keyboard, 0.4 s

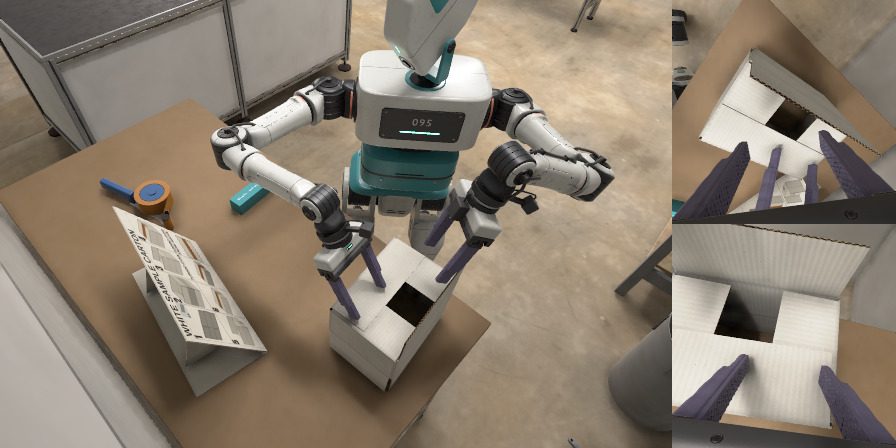R 93 863 487, 41 85 -32, -61 0 -79, 90. L 232 753 519, -31 94 -11, 9 -9 -99, 88. Base. Camera 1853, 2 78 63, 100 -3 0

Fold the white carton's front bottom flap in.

L> d34 r5 w2 i4 q33 l1 x48
